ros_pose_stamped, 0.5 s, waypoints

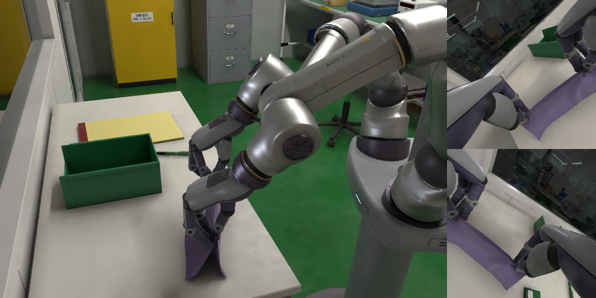R 521 279 92, 0 3 -100, 99 17 0, 0, tips 16 45 138, 23 57 139, 6 57 138, -12 53 134. L 505 449 94, 1 -3 -100, -100 0 -1, 0, tips 17 -44 137, 23 -57 139, 5 -54 138, -12 -52 134. Camera 444 987 568, 6 -87 -49, -100 -7 0
right_pose: {position: {x: 0.5208, y: 0.2790, z: 0.0917}, orientation: {x: -0.644, y: -0.764, z: -0.012, w: 0.011}}
right_gripper: {position: 0.0000}
right_thumb: {thumb_x: 0.0162, thumb_y: 0.0452, thumb_z: 0.1375}
right_index: {index_x: 0.0229, index_y: 0.0575, index_z: 0.1388}
right_middle: {middle_x: 0.0055, middle_y: 0.0565, middle_z: 0.1378}
right_ring: {ring_x: -0.0119, ring_y: 0.0530, ring_z: 0.1342}
left_pose: {position: {x: 0.5049, y: 0.4488, z: 0.0939}, orientation: {x: 0.707, y: -0.707, z: 0.015, w: 0.006}}
left_gripper: {position: 0.0000}
left_thumb: {thumb_x: 0.0167, thumb_y: -0.0436, thumb_z: 0.1374}
left_index: {index_x: 0.0229, index_y: -0.0573, index_z: 0.1388}
left_middle: {middle_x: 0.0055, middle_y: -0.0538, middle_z: 0.1380}
left_ring: {ring_x: -0.0119, ring_y: -0.0522, ring_z: 0.1339}

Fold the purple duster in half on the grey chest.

right_pose: {position: {x: 0.4312, y: 0.2679, z: 0.1355}, orientation: {x: -0.645, y: -0.764, z: -0.011, w: 0.011}}
right_thumb: {thumb_x: 0.0224, thumb_y: 0.0888, thumb_z: 0.1131}
right_index: {index_x: 0.0209, index_y: 0.0310, index_z: 0.1252}
right_middle: {middle_x: 0.0055, middle_y: 0.0439, middle_z: 0.1304}
right_ring: {ring_x: -0.0115, ring_y: 0.0530, ring_z: 0.1342}
left_pose: {position: {x: 0.4146, y: 0.4399, z: 0.1371}, orientation: {x: 0.707, y: -0.707, z: 0.015, w: 0.008}}
left_thumb: {thumb_x: 0.0226, thumb_y: -0.0858, thumb_z: 0.1146}
left_index: {index_x: 0.0209, index_y: -0.0307, index_z: 0.1258}
left_middle: {middle_x: 0.0055, middle_y: -0.0410, middle_z: 0.1308}
left_ring: {ring_x: -0.0124, ring_y: -0.0521, ring_z: 0.1340}
